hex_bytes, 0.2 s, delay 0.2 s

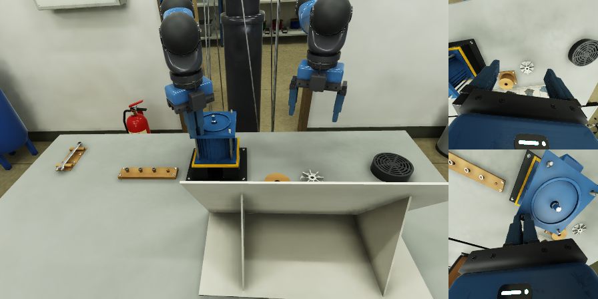R -92 361 528, 0 100 0, 85 0 53, 9. L 202 356 573, 0 100 0, 92 0 -38, 94. Camera 525, -4 63 78, 100 6 0

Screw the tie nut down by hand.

7FF7F18018067F9A3FEAD8018018008008007FF000
